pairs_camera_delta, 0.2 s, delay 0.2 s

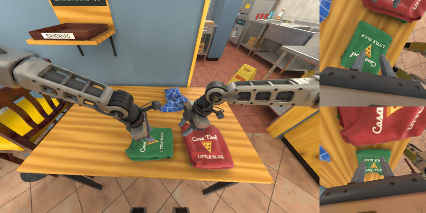R 103 99 469, -35 68 64, 19 72 -66, 39. L -39 116 448, 33 59 74, 20 72 -66, 40. Base. Head 0 45. Camera 526, 0 -71 -71

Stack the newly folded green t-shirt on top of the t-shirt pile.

R: position x=-8 y=-12 z=+16 rotation rx=+0.8 ry=-12.5 rz=-12.5 | L: position x=+9 y=+16 z=-12 rotation rx=+0.5 ry=-12.9 rz=-12.6 | base forward=+0 left=+0 turn_left=+0.0
